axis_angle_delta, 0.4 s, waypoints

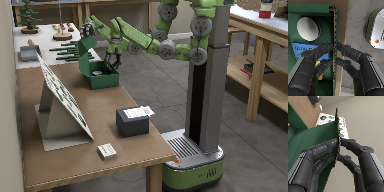R 637 -104 1072, 40 91 -10, 28 -2 96, 0, tips 19 -1 143, 18 11 147, -18 5 145, -18 -8 146. L 511 -47 891, 17 -1 -99, -98 4 -17, 0, tips 18 6 146, 18 -6 147, -18 -7 146, -18 5 145. Base. Camera 1068 1708 1574, -36 -83 -42, -92 40 1

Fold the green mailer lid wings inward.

right position: 1.0 -0.1 1.5; rotation: 0.03 1.00 0.00 27.1; thumb: 0.0 -0.2 0.0; index: 0.0 0.1 0.0; middle: 0.0 0.1 0.0; ring: 0.0 -0.1 0.0
left position: 0.0 0.0 0.1; rotation: 0.72 -0.06 0.69 0.2; thumb: 0.0 -1.3 -0.6; index: 0.0 2.0 -1.0; middle: 0.0 1.9 -0.9; ring: 0.0 -1.7 -0.9
base: 0.0 0.0 0.0
